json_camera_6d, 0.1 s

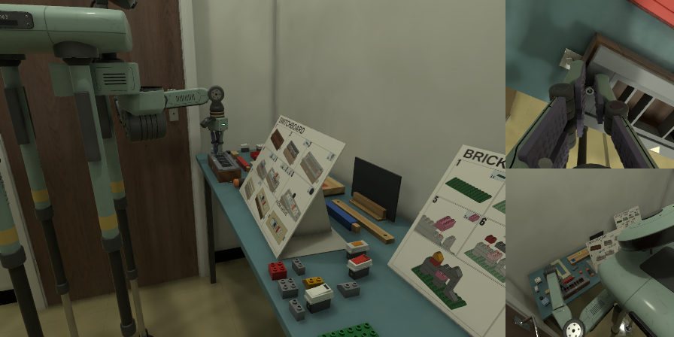R -153 -84 1373, 1 95 32, 70 22 -67, 8. Base. Camera 1184, -1 -95 -32
{"arm": {"position": [-0.153, -0.084, 1.373], "rotation": [0.710, -0.230, 0.666, 0.705, 0.222, -0.674], "gripper": 0.008}, "base": [0.000, 0.000, 0.000]}

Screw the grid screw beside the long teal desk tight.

{"arm": {"position": [-0.153, -0.082, 1.374], "rotation": [0.656, -0.246, 0.714, 0.755, 0.204, -0.623], "gripper": 0.023}, "base": [0.000, 0.000, 0.000]}
